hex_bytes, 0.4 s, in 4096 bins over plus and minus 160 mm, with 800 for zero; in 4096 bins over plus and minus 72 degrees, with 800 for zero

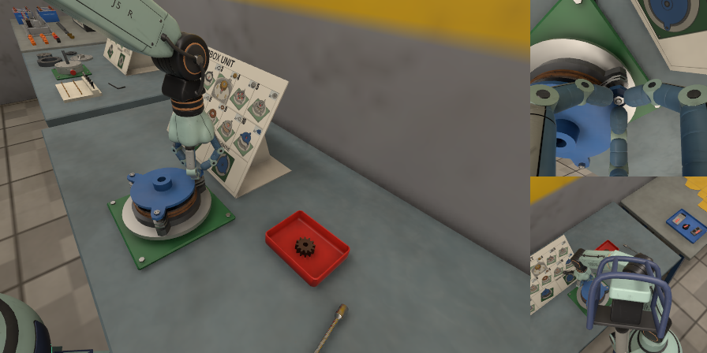R -141 380 491, 0 100 0, 88 0 -47, 13, tips 0 -15 133, 13 7 132, -13 8 133. Base. Camera 465, 2 62 78, 100 -3 0

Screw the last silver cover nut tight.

8008008007FC800281E76800800800800800800800800800800800800
